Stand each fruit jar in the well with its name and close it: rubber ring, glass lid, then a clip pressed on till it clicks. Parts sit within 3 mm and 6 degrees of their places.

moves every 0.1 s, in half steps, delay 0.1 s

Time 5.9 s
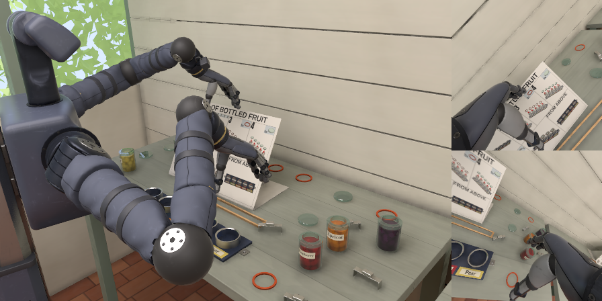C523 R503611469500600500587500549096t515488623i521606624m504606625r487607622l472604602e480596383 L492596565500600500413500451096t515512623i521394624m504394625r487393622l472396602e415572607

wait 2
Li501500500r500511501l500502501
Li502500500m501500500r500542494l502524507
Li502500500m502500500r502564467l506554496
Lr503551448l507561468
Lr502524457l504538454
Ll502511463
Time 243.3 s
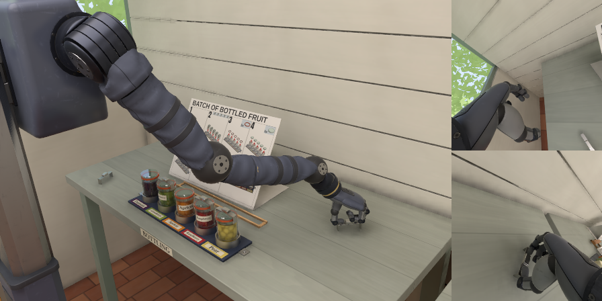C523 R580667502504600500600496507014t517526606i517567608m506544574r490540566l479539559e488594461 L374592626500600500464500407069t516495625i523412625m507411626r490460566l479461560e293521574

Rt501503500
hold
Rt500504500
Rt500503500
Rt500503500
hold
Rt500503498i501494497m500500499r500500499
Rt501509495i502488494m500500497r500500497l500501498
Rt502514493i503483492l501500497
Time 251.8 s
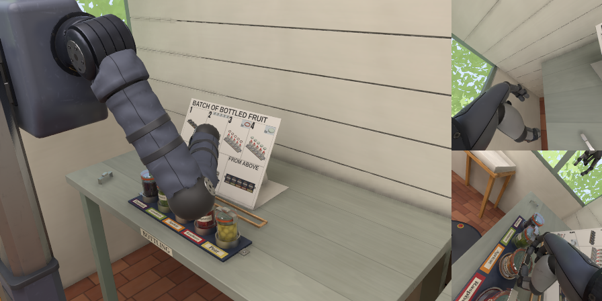C523 R463647526502600502430501571015t518526606i518568607m506545562r490543556l478542551e479598431 L374592626500600500464500407069t516495625i523412625m507411626r490460566l479461560e293521574

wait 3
Lt499502500i499497500m499506499
Lt500507500i497491500m498523490
Lt500513499i494486499m499537472
Lt500514498i493486498m500537459
Lt500511498i498492498m499522463
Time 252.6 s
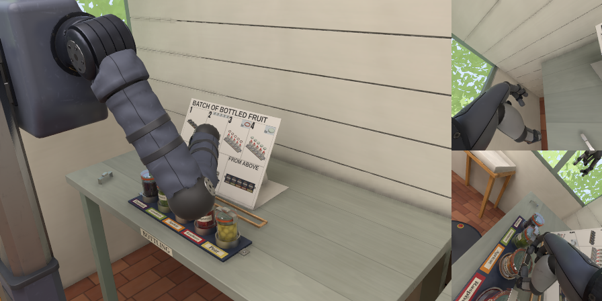C523 R463647526502600502430500571017t518525606i517570607m506545562r490543556l478542551e479598431 L374592626500600500464500407068t515502625i520403625m506435614r490460566l479461560e293521574

Li498496499m501508477
Li498499500
Lm501500496
hold
hold
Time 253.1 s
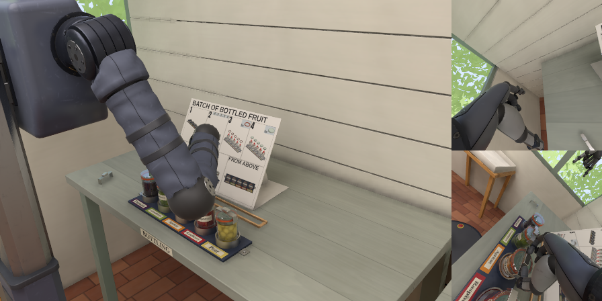C523 R463647526502600502430500571017t518525606i517570607m506545562r490543556l478542551e479598431 L374592626500600500464500407072t515513623i516395624m506456576r490460566l479461560e293521574

hold
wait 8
R502472499500506500500 L500522500500514500500t500495501i500502500
R503444498500516500500i500500501 L500546497502528499500t500484502i500510501
R507428492500526500500t499499500m500499505r500500503l500500502 L499560496502534499500t500483499i500512501
R513424487500534500500m500498507r500500504l501498505e494496476 L499562493502536499500t500486494i500510499
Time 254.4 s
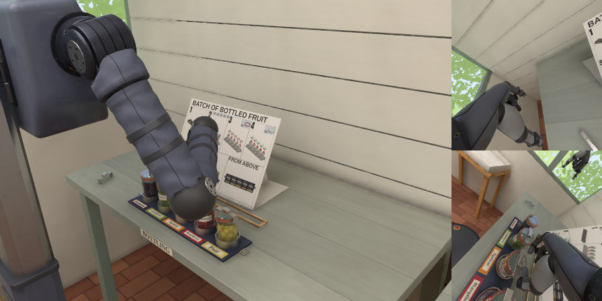C523 R463639525502600502435500576017t518525606i517570608m506545563r490543556l478542551e480598430 L375598626501600500452501412058t515503624i516403626m506456575r490460566l479461560e293520574

R520422480498538501500m500498508r500499503l500499503e495496474 L501562489502536499500t500489487i500510491
R528426474498538501500m500500506r500498506l501498505e498492471 L502560483502536499500t501489485i500512484
R535434467500538500500m500501505 L503554475502538499500t501488488i500511484
R542440463500538500500r500500503l501499504 L506548465502538499500t501487494i501509490
R547448456498538501500r500500502 L506534452502536499500t500492498i501510497
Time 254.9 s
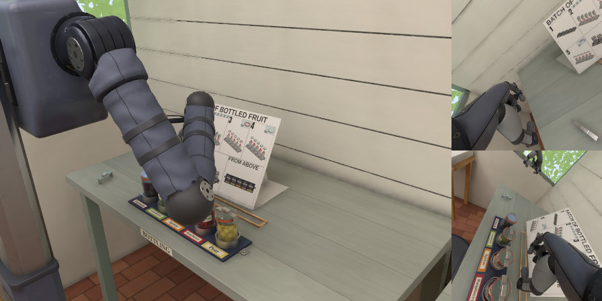C523 R470619519502600501466500594017t517524606i517570608m506543573r490541564l478539558e479595422 L375614621502600501425502434028t516482608i516423609m506456575r490460566l479461560e296520578

R552456452498538501500 L507520444500536497500i501506499
R554462448500538500500 L509522443500536497500t500500499i500505500
R555466447500538500500r500499501 L508532448502536499500t500501500i500502500
R555472450500536500500e487476454 L507540459500536500500t501500500
R553478454498532501500e484480459 L504546469499534498500i500502499
